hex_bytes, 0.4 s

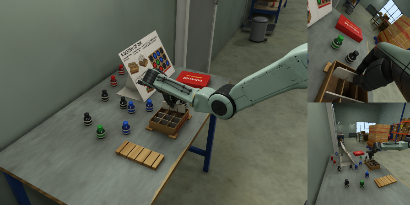R 89 754 1100, 15 99 5, 65 -13 75, 0, tips 20 49 148, 23 65 150, 8 54 76, -14 51 68. Base. Camera 842, -1 56 83, 100 1 0

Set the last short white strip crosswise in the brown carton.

7E28027BE8118D483AFFF800800800800800800800800800800800800800800800
